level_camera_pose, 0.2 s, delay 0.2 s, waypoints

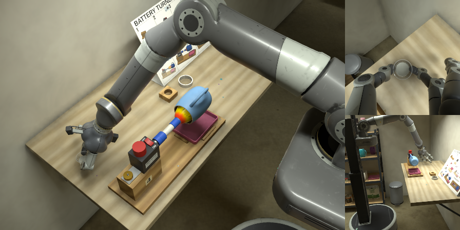R -334 1001 653, -50 87 -7, -13 0 99, 35, tips 0 -30 176, 30 110 168, 0 28 178, -30 109 169. Base. Camera 1056, -2 77 64, 100 3 0
R416750413450587493487500599035t500500500i500500500m500500500r500500500 B500500500

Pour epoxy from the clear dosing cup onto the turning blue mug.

R416748413451587493486499599021t500508498i500487507m500489497r500494504
